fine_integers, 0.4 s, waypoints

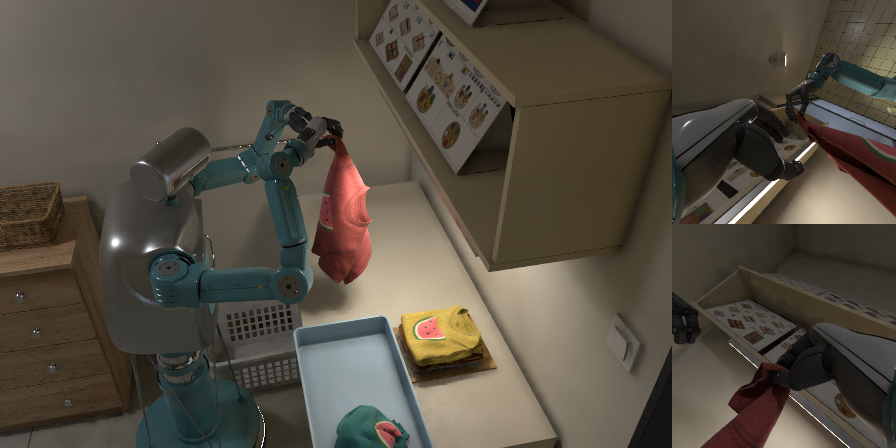R 535 -51 609, 69 48 -54, 44 32 84, 0, tips 15 38 125, 20 52 126, 5 52 126. L 503 118 531, 52 -78 -36, 13 49 -87, 43, tips 15 -18 124, 21 -75 125, 4 -76 126. Base. Camera 289 -1435 1378, 14 79 -60, 98 -19 -3
53460,-5115,60923,11107,21567,11732,0,1470,3832,12510,2034,5173,12569,473,5155,12551,50303,11754,53064,-2258,22171,-13528,4262,1500,-1785,12449,2122,-7542,12530,421,-7553,12557,0,0,0

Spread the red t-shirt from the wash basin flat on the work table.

52938,-5096,60817,8730,23475,12623,0,1641,5771,11768,1954,3871,12044,445,4536,12224,49854,12744,52733,207,20956,-13057,4090,1495,-1824,12447,2122,-7441,12530,421,-7470,12558,-1,1,0
